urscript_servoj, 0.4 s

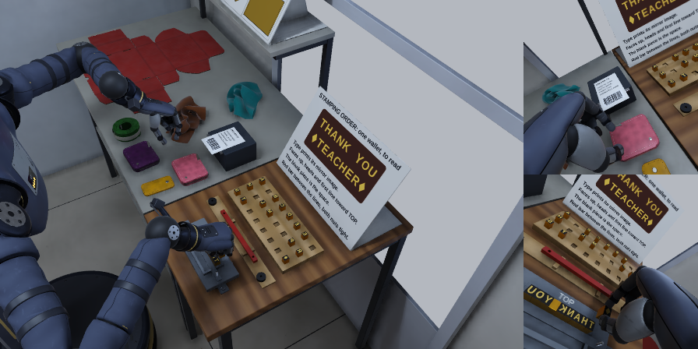R joints 38 71 -42 127 45 -64 46, 503 -285 76, 13 1 -99, 98 13 13, 3, tips 15 34 124, 16 59 125, 6 45 64, -10 41 57, -21 40 52. L joints 74 42 -68 129 50 -92 90, 483 92 142, 3 -24 -97, -99 -13 0, 11, tips 15 -28 124, 15 -65 125, 6 -44 74, -10 -40 66, -22 -39 59. Torso joints 630. Camera 346 -934 1061, 26 63 -73, 92 -38 0
servoj([0.6570, 1.2334, -0.7311, 2.2088, 0.7914, -1.1151, 0.8070]) # right
rq_move(247) # right
set_thumb([0.015, 0.034, 0.124]) # right
set_index([0.016, 0.059, 0.125]) # right
set_middle([0.006, 0.045, 0.064]) # right
set_ring([-0.010, 0.041, 0.057]) # right
set_little([-0.021, 0.040, 0.052]) # right
servoj([1.2867, 0.7402, -1.1922, 2.2452, 0.8690, -1.6058, 1.5659]) # left
rq_move(226) # left
set_thumb([0.015, -0.028, 0.124]) # left
set_index([0.015, -0.065, 0.125]) # left
set_middle([0.006, -0.044, 0.074]) # left
set_ring([-0.010, -0.040, 0.066]) # left
set_little([-0.022, -0.039, 0.059]) # left
set_torso([0.630])

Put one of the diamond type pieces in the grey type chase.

servoj([0.5370, 1.3454, -0.7510, 2.3211, 0.6997, -1.0301, 0.9317]) # right
rq_move(255) # right
set_thumb([0.017, 0.045, 0.121]) # right
set_index([0.018, 0.049, 0.121]) # right
set_middle([0.006, 0.045, 0.062]) # right
set_ring([-0.011, 0.042, 0.057]) # right
set_little([-0.021, 0.041, 0.052]) # right
servoj([1.2870, 0.7396, -1.1928, 2.2444, 0.8681, -1.6062, 1.5658]) # left
rq_move(225) # left
set_little([-0.021, -0.039, 0.060]) # left
